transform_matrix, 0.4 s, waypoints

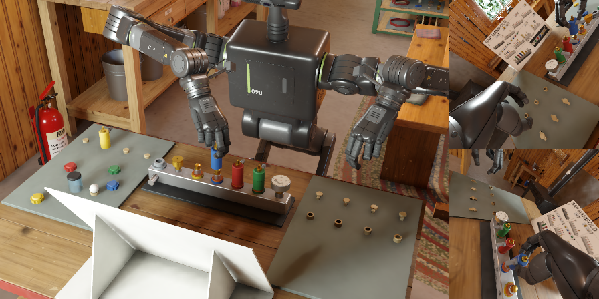R 509 -5 147, 1 3 -100, 65 76 3, 21, tips 16 29 124, 23 65 125, 5 65 125, -10 42 56, -22 42 51. L 440 335 163, 0 0 -100, -93 38 0, 29, tips 15 -25 124, 23 -68 125, 6 -69 125, -10 -40 66, -22 -39 60. Base. Camera 1540 442 896, -77 -32 -56, -38 92 0
right matrix: -0.760 0.650 0.014 0.509 0.650 0.759 0.028 -0.005 0.007 0.030 -1.000 0.147; gripper: 0.021; thumb: 0.016 0.029 0.124; index: 0.023 0.065 0.125; middle: 0.005 0.065 0.125; ring: -0.010 0.042 0.056; little: -0.022 0.042 0.051
left matrix: -0.379 -0.925 0.000 0.440 -0.925 0.379 0.000 0.335 0.000 0.000 -1.000 0.163; gripper: 0.029; thumb: 0.015 -0.025 0.124; index: 0.023 -0.068 0.125; middle: 0.006 -0.069 0.125; ring: -0.010 -0.040 0.066; little: -0.022 -0.039 0.060
base: 0.000 0.000 0.000

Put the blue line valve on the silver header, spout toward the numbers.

right matrix: -0.760 0.650 0.015 0.509 0.650 0.759 0.029 -0.005 0.007 0.031 -0.999 0.144; gripper: 0.006; thumb: 0.017 0.051 0.116; index: 0.022 0.054 0.122; middle: 0.005 0.054 0.121; little: -0.021 0.041 0.051
left matrix: -0.381 -0.925 0.000 0.440 -0.925 0.381 0.006 0.336 -0.006 0.002 -1.000 0.163; gripper: 0.028; middle: 0.006 -0.068 0.125; little: -0.021 -0.039 0.060
